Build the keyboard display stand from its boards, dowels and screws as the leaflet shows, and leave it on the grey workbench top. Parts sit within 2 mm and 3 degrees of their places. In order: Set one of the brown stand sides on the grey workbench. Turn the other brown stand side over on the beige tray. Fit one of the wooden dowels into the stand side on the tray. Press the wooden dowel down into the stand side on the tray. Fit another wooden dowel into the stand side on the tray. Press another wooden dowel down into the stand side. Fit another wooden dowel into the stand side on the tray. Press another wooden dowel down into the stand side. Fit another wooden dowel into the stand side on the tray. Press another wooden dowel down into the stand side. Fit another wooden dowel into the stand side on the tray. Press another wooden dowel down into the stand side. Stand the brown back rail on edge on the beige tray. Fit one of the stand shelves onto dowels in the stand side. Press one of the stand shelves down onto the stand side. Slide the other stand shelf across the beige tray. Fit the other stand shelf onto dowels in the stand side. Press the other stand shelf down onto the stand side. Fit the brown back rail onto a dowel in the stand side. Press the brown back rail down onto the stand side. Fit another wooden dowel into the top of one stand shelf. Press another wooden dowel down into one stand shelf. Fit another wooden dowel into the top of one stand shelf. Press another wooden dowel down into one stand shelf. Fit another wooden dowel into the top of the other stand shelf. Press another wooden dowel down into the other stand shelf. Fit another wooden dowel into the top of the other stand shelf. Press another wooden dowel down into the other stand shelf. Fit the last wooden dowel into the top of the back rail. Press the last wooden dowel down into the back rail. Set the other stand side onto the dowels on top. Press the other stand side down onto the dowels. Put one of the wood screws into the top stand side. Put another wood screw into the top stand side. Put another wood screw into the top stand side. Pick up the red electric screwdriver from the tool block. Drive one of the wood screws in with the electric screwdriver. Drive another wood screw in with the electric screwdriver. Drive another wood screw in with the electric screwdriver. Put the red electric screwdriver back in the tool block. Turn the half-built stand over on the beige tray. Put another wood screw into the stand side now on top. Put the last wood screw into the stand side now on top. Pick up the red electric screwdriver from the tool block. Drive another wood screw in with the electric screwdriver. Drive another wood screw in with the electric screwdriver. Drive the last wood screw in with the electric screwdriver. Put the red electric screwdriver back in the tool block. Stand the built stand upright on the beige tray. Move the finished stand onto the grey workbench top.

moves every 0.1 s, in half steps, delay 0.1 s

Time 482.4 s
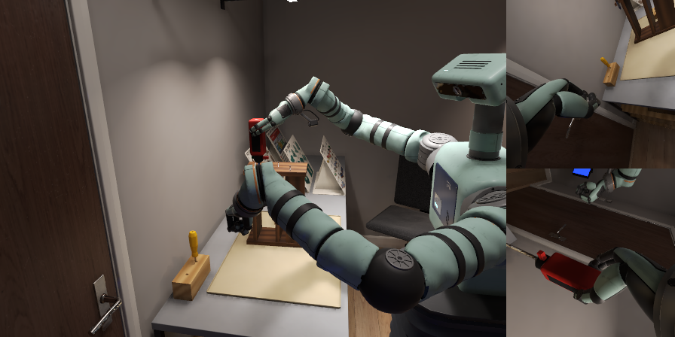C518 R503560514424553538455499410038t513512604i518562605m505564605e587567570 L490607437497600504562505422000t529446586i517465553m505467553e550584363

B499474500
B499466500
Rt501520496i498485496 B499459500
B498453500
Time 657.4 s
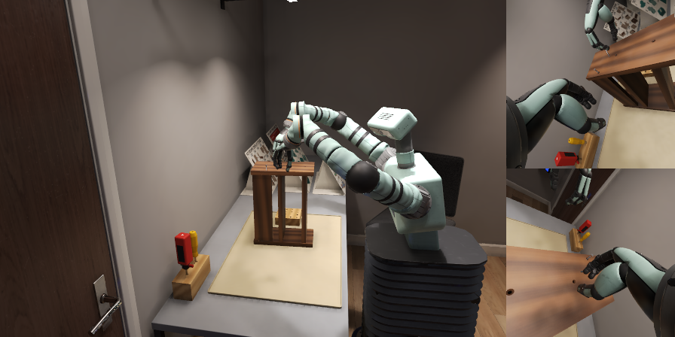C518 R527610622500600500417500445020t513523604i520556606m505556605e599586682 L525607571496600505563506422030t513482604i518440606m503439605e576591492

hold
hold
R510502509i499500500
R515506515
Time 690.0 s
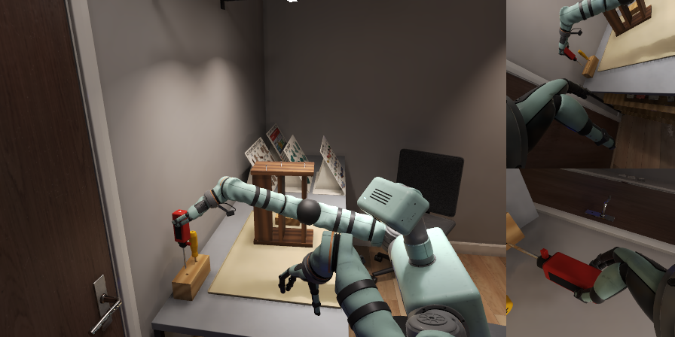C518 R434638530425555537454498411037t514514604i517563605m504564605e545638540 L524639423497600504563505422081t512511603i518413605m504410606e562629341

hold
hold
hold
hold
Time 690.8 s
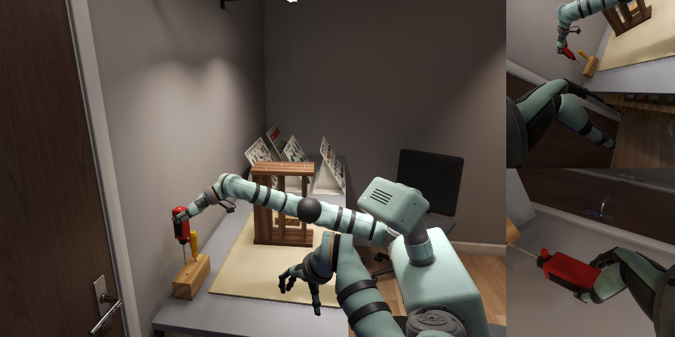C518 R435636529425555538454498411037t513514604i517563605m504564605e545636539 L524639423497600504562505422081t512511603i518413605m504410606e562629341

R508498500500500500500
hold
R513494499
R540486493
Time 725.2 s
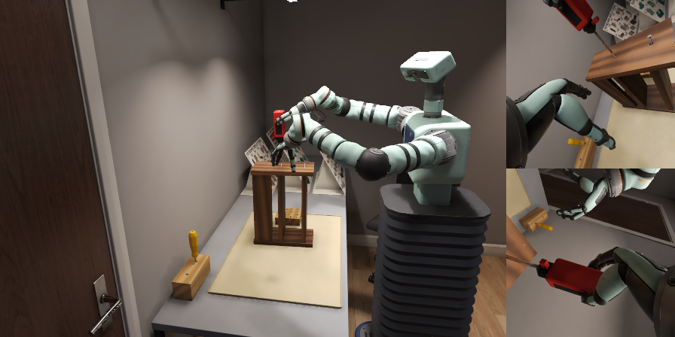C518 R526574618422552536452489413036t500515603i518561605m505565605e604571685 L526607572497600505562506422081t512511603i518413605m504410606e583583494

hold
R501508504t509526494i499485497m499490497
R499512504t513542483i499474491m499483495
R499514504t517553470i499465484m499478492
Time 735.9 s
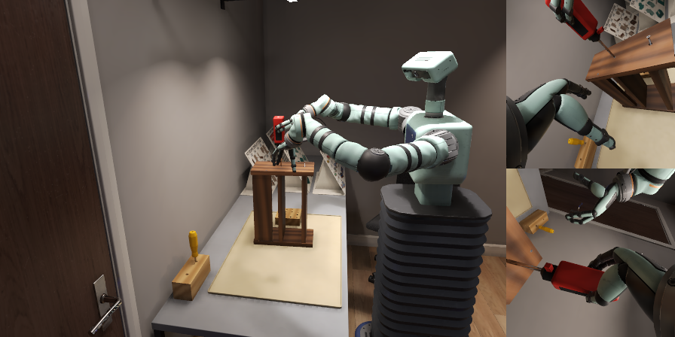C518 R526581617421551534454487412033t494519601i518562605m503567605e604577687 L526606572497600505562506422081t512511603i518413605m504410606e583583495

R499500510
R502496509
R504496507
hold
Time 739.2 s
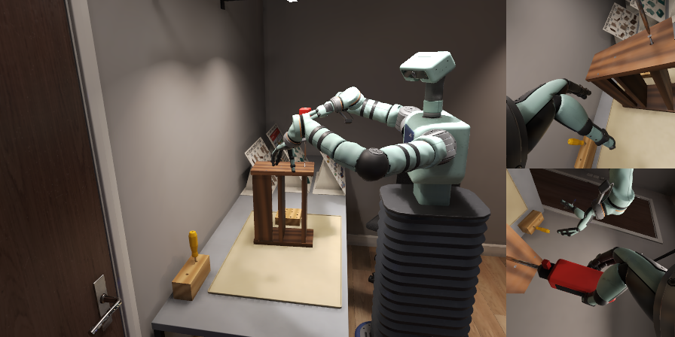C518 R552572615423549540446481418035t499515603i519561605m505565606e607565689 L525607572497600505562506422081t512511603i518413605m504410606e583583494

Rt505520496i499489497
hold
hold
R501500502
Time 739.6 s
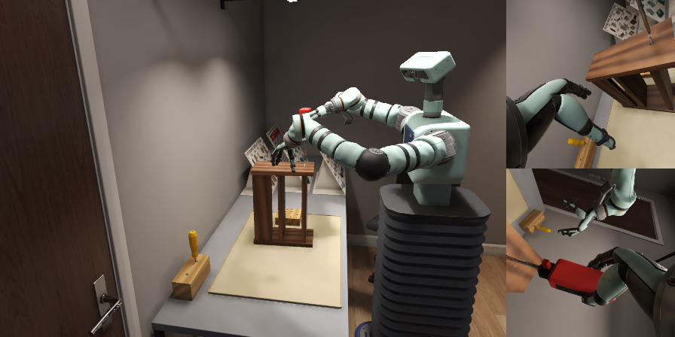C518 R552572615422548541446482418035t499515603i519561605m505565606e607564689 L525607572497600505562506422081t512511603i518413605m504410606e583583494

R501502502
R503502503
R504502501
R504504501
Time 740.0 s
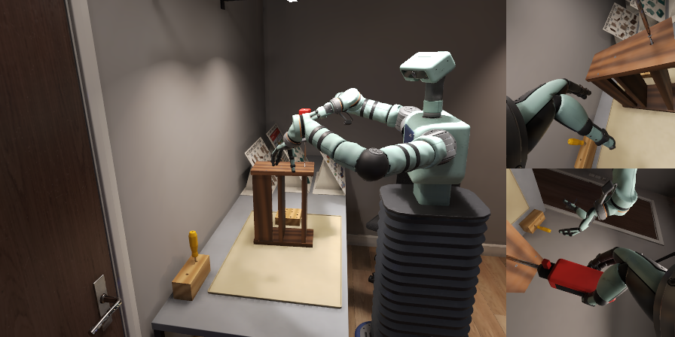C518 R552574615422548541446482418035t499515603i519561605m505565606e607565689 L525607572497600505562506422081t512511603i518413605m504410606e583583494

R504504501
R501504502
R499506502
R499506502
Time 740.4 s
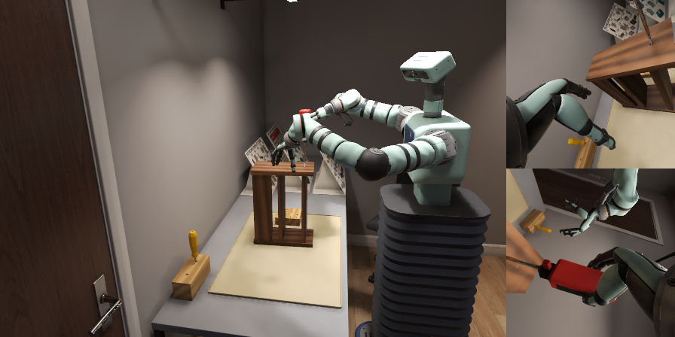C518 R552575615422548541446482418035t498515602i519561605m504565606e607566689 L526606572497600505562506422081t512511603i518413605m504410606e583583494

R501506502
hold
hold
hold
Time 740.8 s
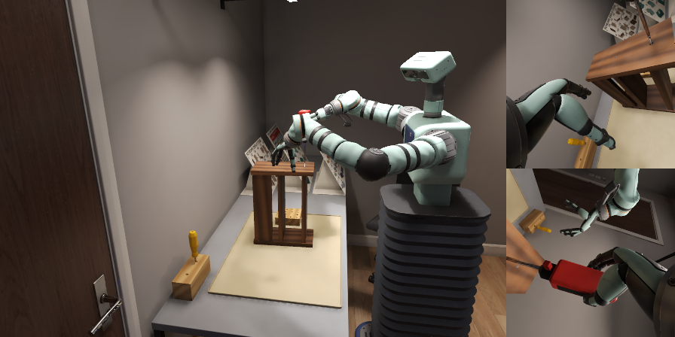C518 R551575615422548540446481418035t497516602i519561605m504566606e607567689 L526607572497600505562506422081t512511603i518413605m504410606e583583494

hold
R501508504t509534489i499480494m501486496
R501512504t514549476i498468487m500479493
R499514502t517552471i497465484m500477492
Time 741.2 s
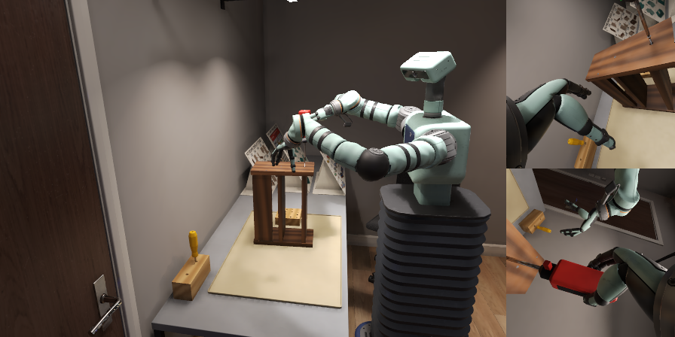C518 R551575615422548540446481418035t496516602i519561605m504566606e607567689 L526607572497600505562506422081t512511603i518413605m504410606e583583494

R499516504t519551471i497464483m500476492
R498518508t520550472m500476491
R497520510t525550471i497463482m500475491
R499520510
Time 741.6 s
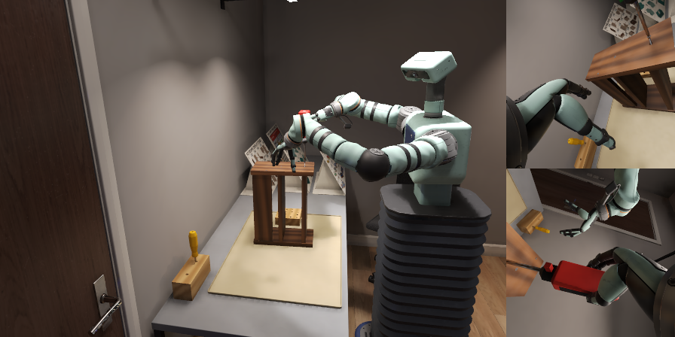C518 R551576614421547539447479418032t493519601i520561605m504567606e606568690 L526606571497600505562506422081t512511603i518413605m504410606e583583495

R499520510
R497520510
R495520509
R496520507
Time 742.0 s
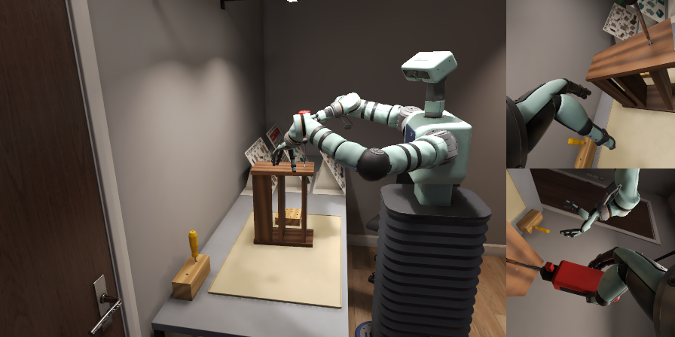C518 R551577615421547539447479418032t494519601i518561605m504566605e606569690 L526606572497600505562506422081t512511603i518413605m504410606e583583495

R496520507
hold
R498520508
hold
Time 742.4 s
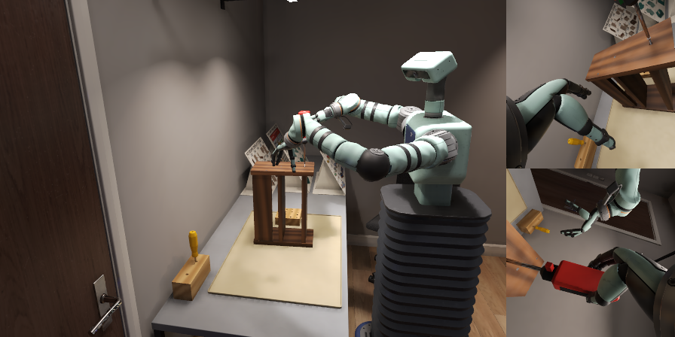C518 R551577614421547539447479418032t493519601i518561605m504566605e606569690 L526607572497600505562506422081t512511603i518413605m504410606e583583495

R498520508
hold
hold
R498520508
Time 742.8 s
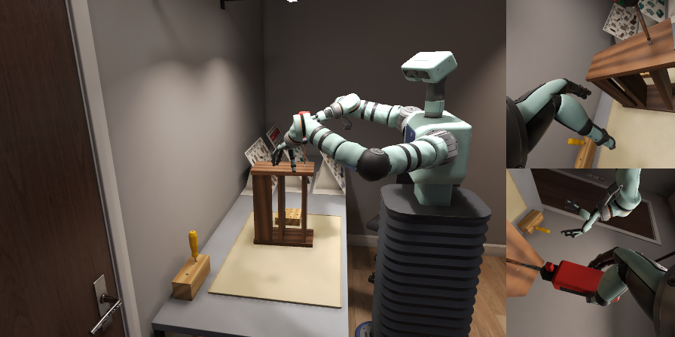C518 R551577614421547539447479418032t493519601i518561605m504566605e606570690 L526606572497600505562506422081t512511603i518413605m504410606e583583495

hold
hold
hold
R498518508
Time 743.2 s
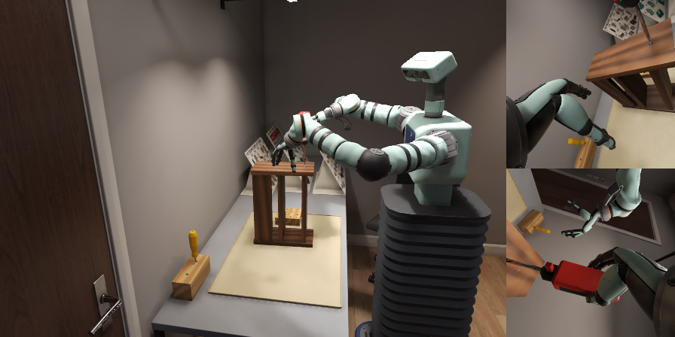C518 R551578614421547539447479418032t494519601i518561605m504566605e606570690 L526606572497600505562506422081t512511603i518413605m504410606e583583495

R498518508
R498518508
R498518508
R498518508
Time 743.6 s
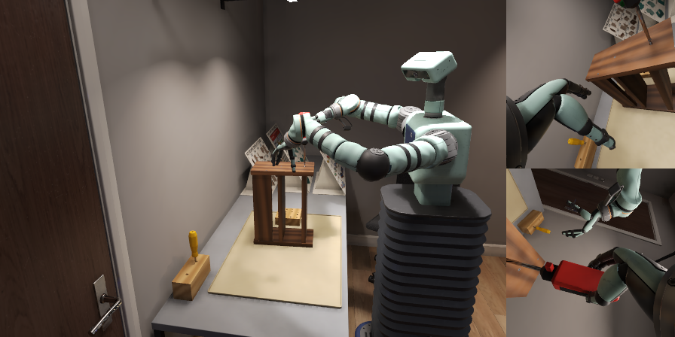C518 R551578614421547539447479418032t494519601i518561605m504566605e606570690 L526606572497600505562506422081t512511603i518413605m504410606e583583495

hold
hold
hold
hold
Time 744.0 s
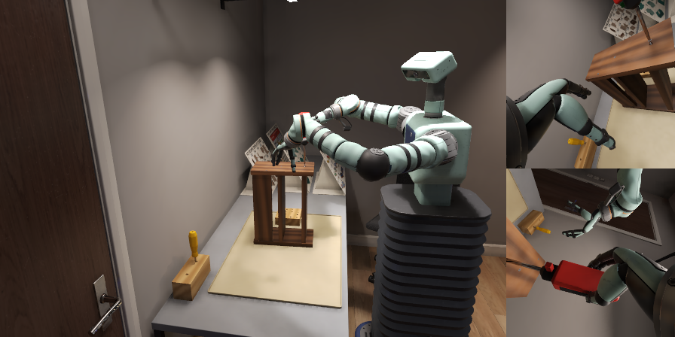C518 R551578614421547539447480418032t494519601i518561605m504566605e606570690 L526606572497600505562506422081t512511603i518413605m504410606e583583495

hold
hold
R500520508
R500524508
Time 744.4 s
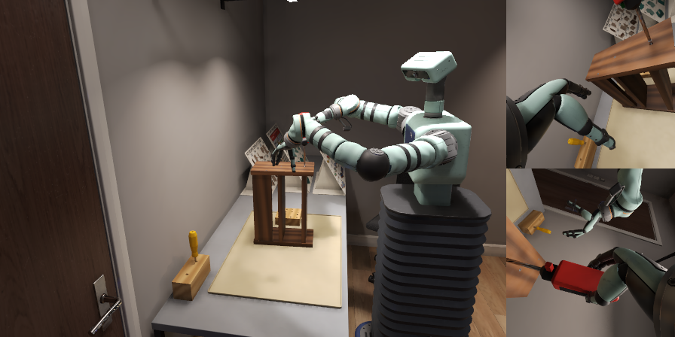C518 R551579615421547539447480418032t494519601i518561605m504566605e606570690 L526606572497600505562506422081t512511603i518413605m504410606e583583495

R498524506
hold
R495522509
hold
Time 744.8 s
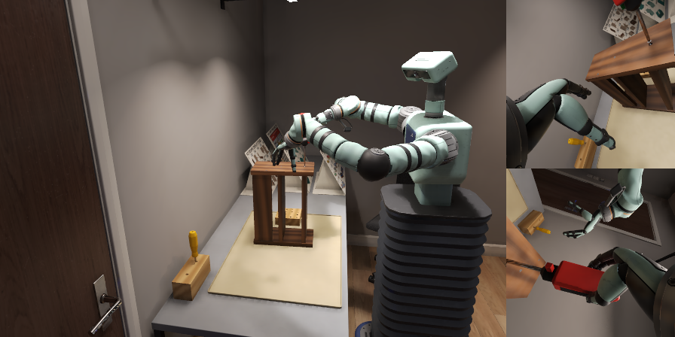C518 R551579614421547539447479418032t493519601i518561605m504566605e606571690 L526606572497600505562506422081t512511603i518413605m504410606e583583495

R495522509
hold
R498522508
hold
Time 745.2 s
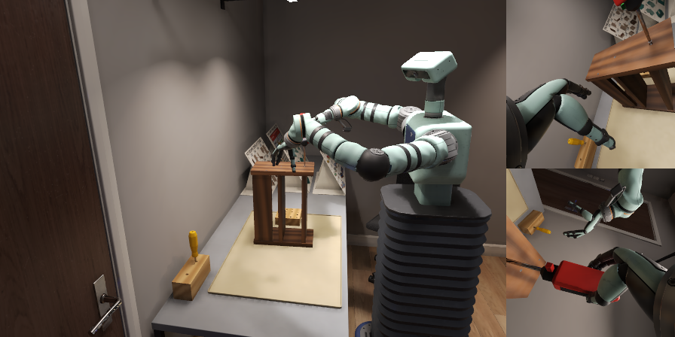C518 R551580614421547539447479418032t493519601i518561605m504566605e606571690 L526606572497600505562506422081t512511603i518413605m504410606e583583495

hold
hold
hold
R497520510
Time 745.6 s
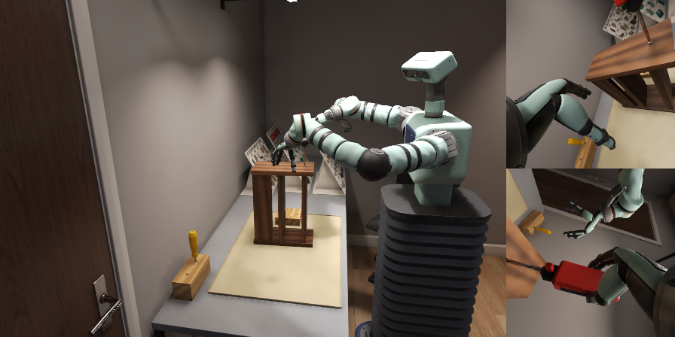C518 R551580614421547539448479417032t493519601i518561605m504566605e606571690 L526606572497600505562506422081t512511603i518413605m504410606e583583495

hold
R498520508
R498520508
R498520508
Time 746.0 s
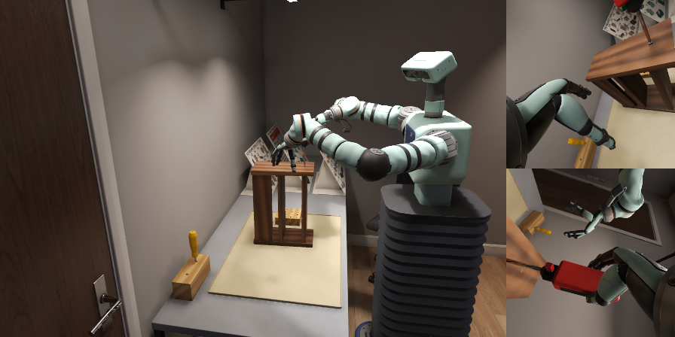C518 R551580614421547539448479417032t493519601i518561605m504566605e606572690 L526606572497600505562506422081t512511603i518413605m504410606e583583495

R498520508
R498520508
hold
hold
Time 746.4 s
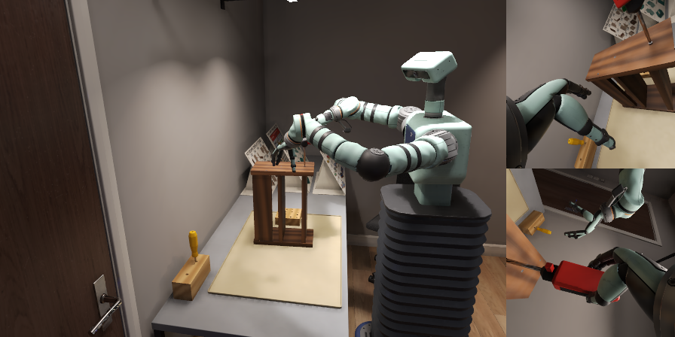C518 R551580614421547539448479417032t493519601i518561605m504566605e606572690 L526606572497600505562506422081t512511603i518413605m504410606e583583495

R498520508
hold
hold
hold
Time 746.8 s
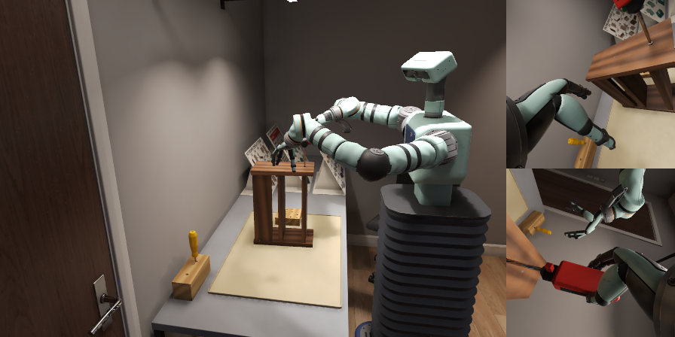C518 R551581614421547538448479417032t493519601i518561605m504566605e606572690 L526606572497600505562506422081t512511603i518413605m504410606e583583495

R497520510
hold
hold
hold
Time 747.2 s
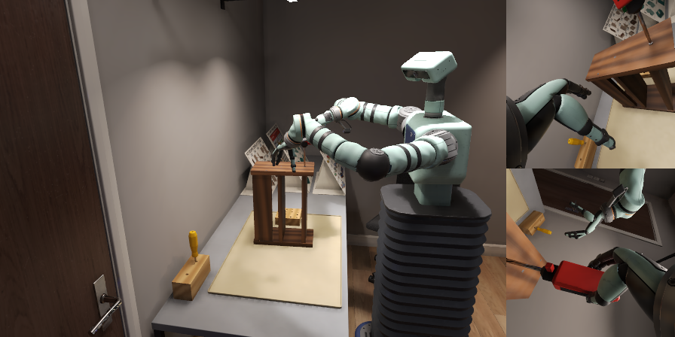C518 R551581614421547538448479417032t493519601i518561605m504566605e606572690 L526606572497600505562506422081t512511603i518413605m504410606e583583495

hold
hold
hold
R498522508
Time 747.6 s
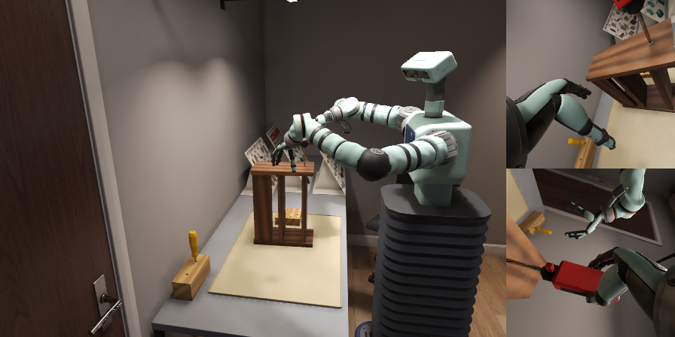C518 R551581614421547538448479417032t493519601i518561605m504566605e606572690 L526606572497600505562506422081t512511603i518413605m504410606e583583495

R500526508
hold
hold
R493524508
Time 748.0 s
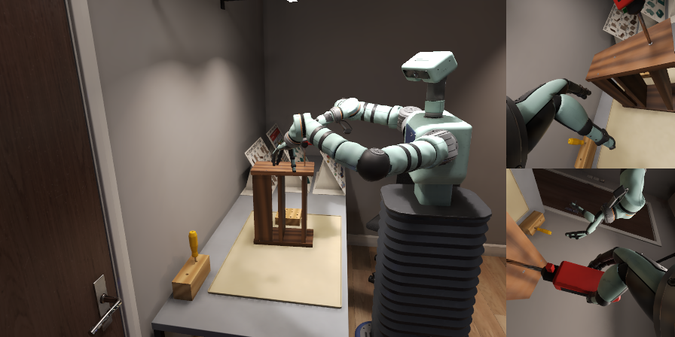C518 R552582614420547538448479417032t493519601i518561605m504567605e606573691 L526606572497600505562506422081t512511603i518413605m504410606e583583495

hold
hold
hold
R497522510
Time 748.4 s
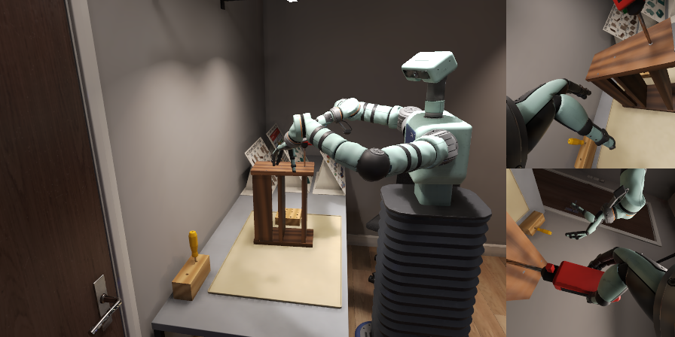C518 R551582614420547538448479417032t493519601i518561605m504567605e606573690 L526606572497600505562506422081t512511603i518413605m504410606e583583495

R497522510
hold
hold
R495524511
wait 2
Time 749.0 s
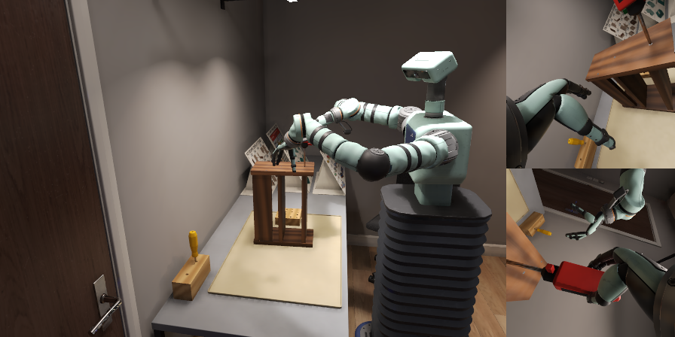C518 R552582614420547537449479417032t492519600i518561605m504567605e606573691 L526606572497600505562506422081t512511603i518413605m504410606e583583495

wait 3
R495524511
hold
hold
R493526510
hold
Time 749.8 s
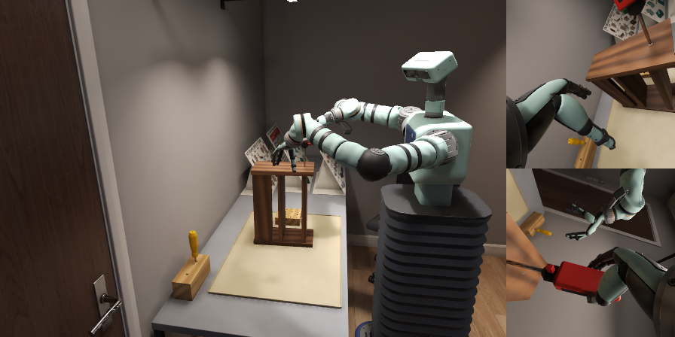C518 R552582614420547538449479417032t492519600i518561605m504567605e606573691 L526606572497600505562506422081t512511603i518413605m504410606e583583495

R495526511
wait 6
R493526510
hold
hold
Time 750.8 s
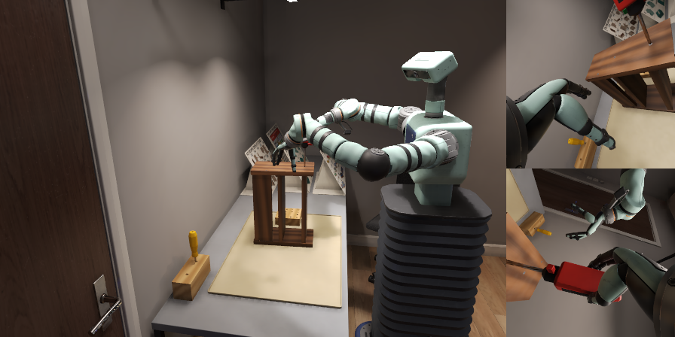C518 R552582614420547538449479417032t491519600i518561605m504567605e606573691 L526606572497600505562506422081t512511603i518413605m504410606e583583495

hold
R497516512
R499508510
R500502508
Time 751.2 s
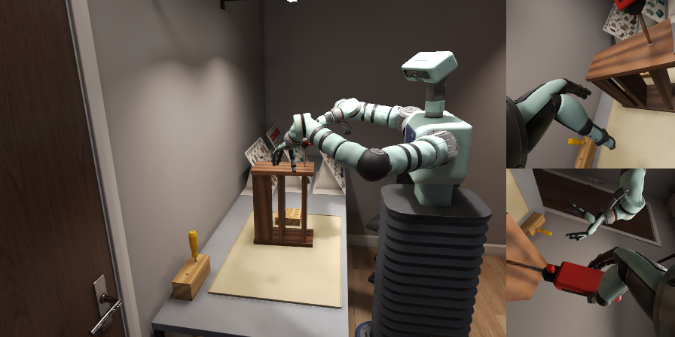C518 R552582614420547538448479417032t492519600i518561605m505567605e606573691 L526606572497600505562506422081t512511603i518413605m504410606e583583495

R502496509
hold
hold
hold
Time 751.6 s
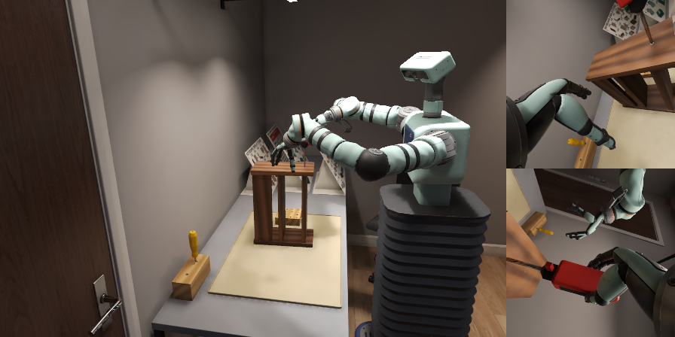C518 R552581615421548539447480417033t495518602i519561605m505566605e606571690 L525607572497600505562506422081t512511603i518413605m504410606e583583494

R503500503
Rt521549472i498465483m499477492
R501496504t519545479i498468487m499479494
R503492505t517539485i498473490m498482495
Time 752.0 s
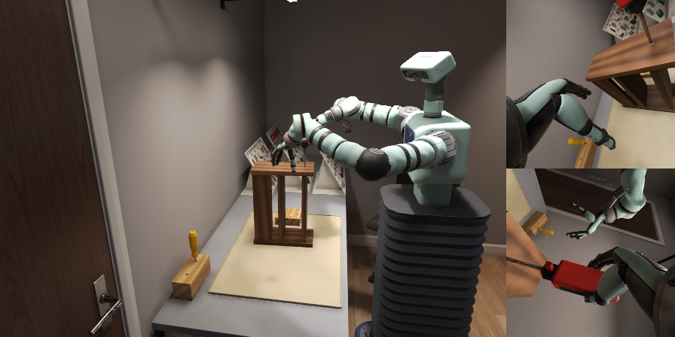C518 R552581615422548540447481418033t496518602i519561605m506565606e606571690 L525606572497600505562506422081t512511603i518413605m504410606e583583494

R503488503t516533490i498477493m498485496
R504484501t514528493i498481495m498487497
R506474500t512526494i499482495m499488497
R506466500t509525494i499483496m500489497
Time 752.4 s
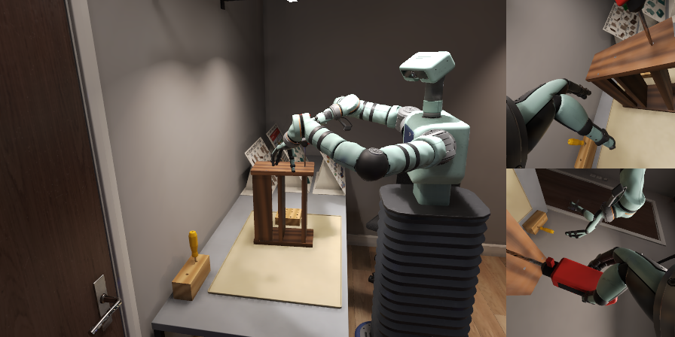C518 R551579615422549540446482418035t501516603i518562605m504565606e606570689 L525606572497600505562506422081t512511603i518413605m504410606e583582494

R504462501t505524494i499484496m500490497
R503464503t504523494m500491497
R504476501t503522495i499485497
Rm500491498
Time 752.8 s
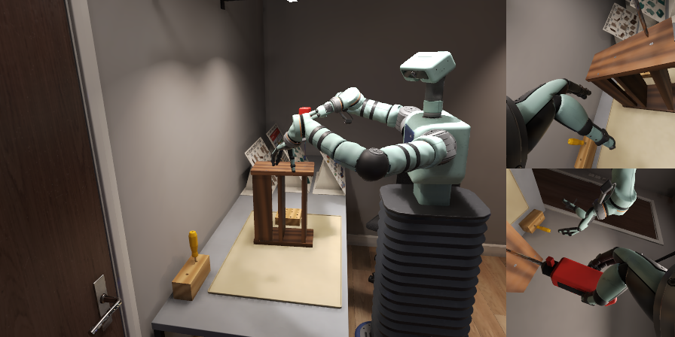C518 R552572615422548541446482418036t500515603i519562606m505565606e607565689 L525606572497600505562506422081t512511603i518413605m504410606e583582494

Rt504521496i499486497
hold
R500494506t506520497i499488497m499492498 L506494500
R479484523 L523474494
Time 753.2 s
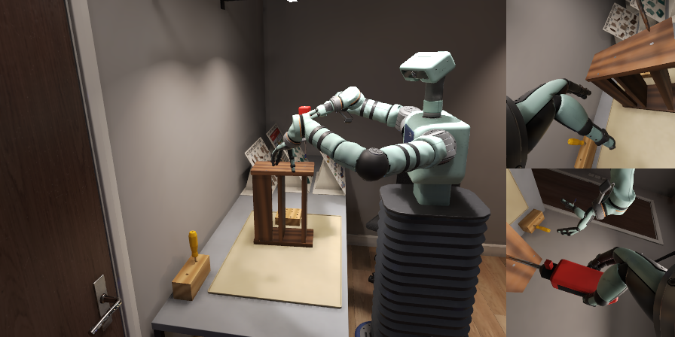C518 R552572615422548541446482418035t497515602i519561606m505565606e607565689 L526606572497600505562506422081t512511603i518413605m504410606e583583494

R457474542 L539454486
R450470550501500502500t506521496 L546448484
R450468552501500502500 L546446484
R448470551 L547446482
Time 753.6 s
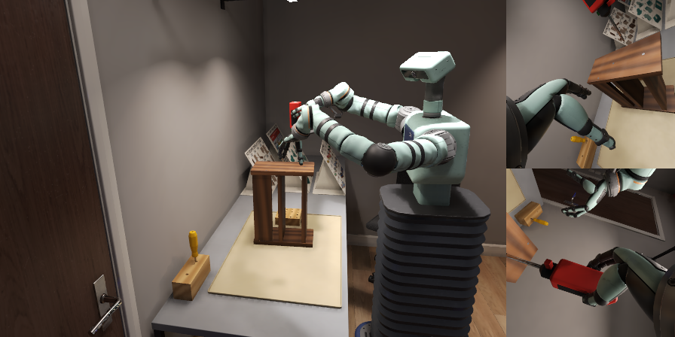C518 R541567624422548541446482418035t498515602i519561606m505565606e609566693 L533598569496600505562506422081t512511603i518413605m504410606e586578490

R448470551 L545446482
R448468550 L545446482
R446468551501500502500 L547446482
R448468551 L547446482
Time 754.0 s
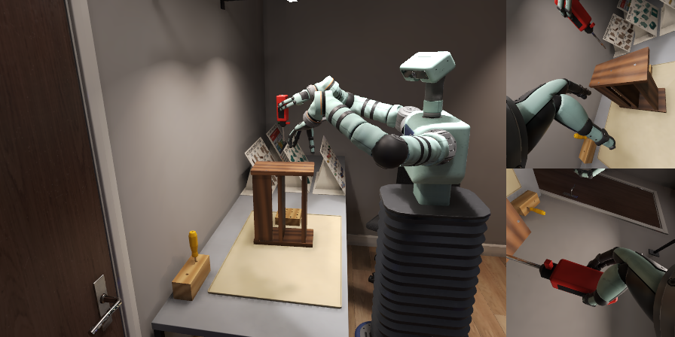C518 R527560637422548541446483418035t498515602i519561606m505565606e611566696 L544585564496600505562506422081t512511603i518413605m504410606e593569484

R450468550 L545446482
R448468550 L547446482498502499500
R451470546502500501500 L544450484
R473480528 L528468491
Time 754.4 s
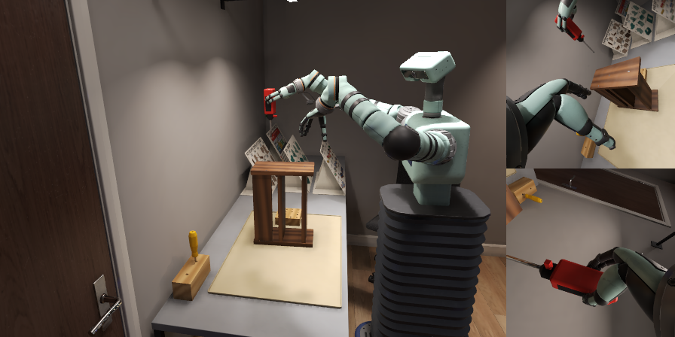C518 R514554648422548542446484418035t498515602i519561606m505565606e610565694 L553574560496600504562505421081t512511603i518413605m504410606e599563481

hold
hold
hold
hold
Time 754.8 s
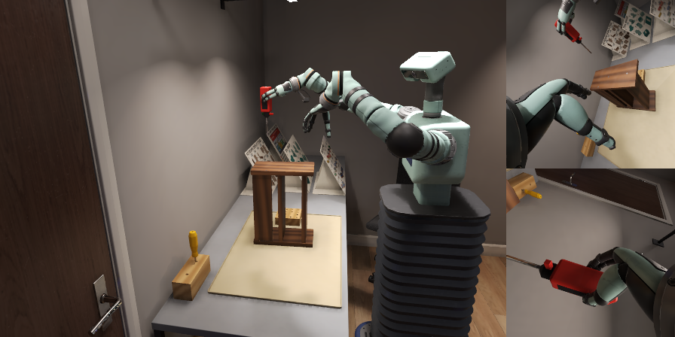C518 R513554649422547542446484418035t498515602i519561606m505565606e610564694 L554573560497600504562505421081t512511603i518413605m504410606e599562481

hold
L506496502
hold
R504496499
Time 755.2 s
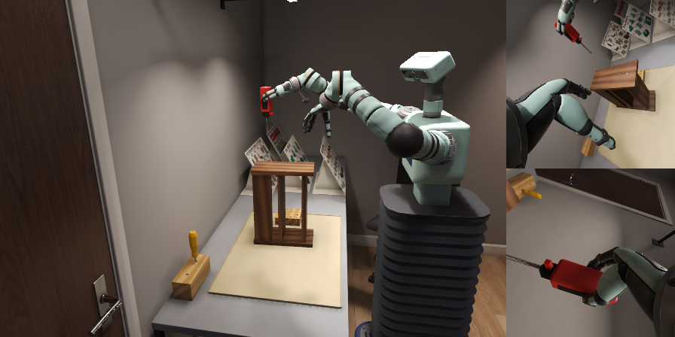C518 R513554648422547542446484418035t498515602i519561606m505565606e610564694 L554573560497600504562505421081t512511603i518413605m504410606e599562481

hold
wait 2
B500502500
B500507500
R505494497 B500514500
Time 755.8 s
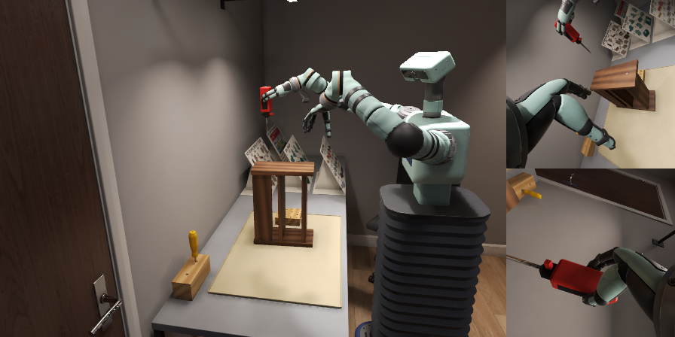C518 R513554648422547542446483418035t498515602i519561606m505565606e610564692 L554572560497600504562505421081t512511603i518413605m504410606e599562479

B501522500
B501530500
B501537500
B501543500
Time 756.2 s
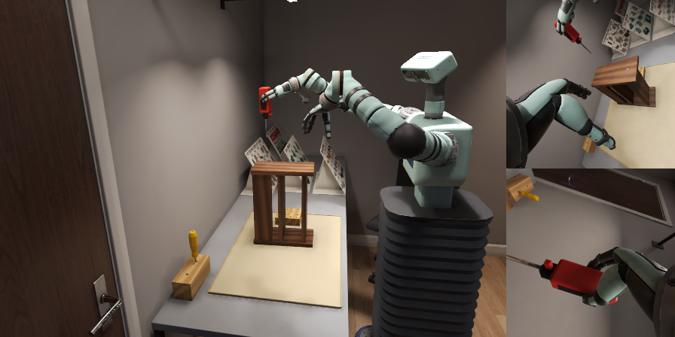C518 R511554638422547541446483418035t498515602i519561606m505565606e607564679 L552572550497600503562505421081t512511603i518413605m504410606e596562467

B501548500
B501554501
B501559501
B501562500
